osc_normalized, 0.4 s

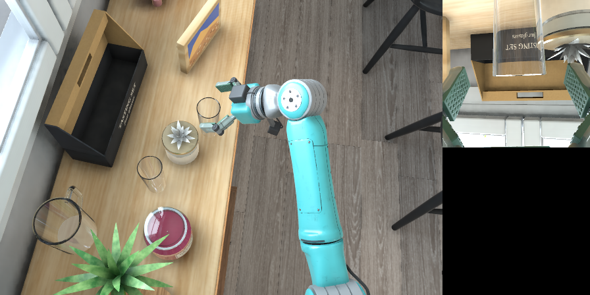R 1015 388 115, 15 78 -61, -98 19 0, 96. Camera 565 311 960, 39 4 -92, 13 -99 1

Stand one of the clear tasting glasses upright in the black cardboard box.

[0.004, 0.062, -0.072, -0.014, -0.001, 0.001, -1.00]
